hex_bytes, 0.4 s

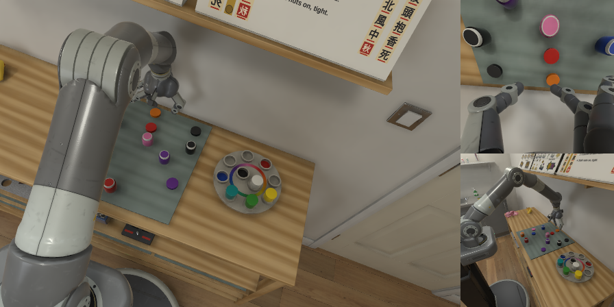R -93 814 716, 4 99 12, -96 0 27, 52, tips 0 -39 176, 30 122 160, 0 36 178, -30 125 157. Base. Camera 926, 16 82 54, 98 -19 0

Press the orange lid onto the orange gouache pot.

6D8A5B9988057F7853A788008008008007F9807800800800800800800800800800
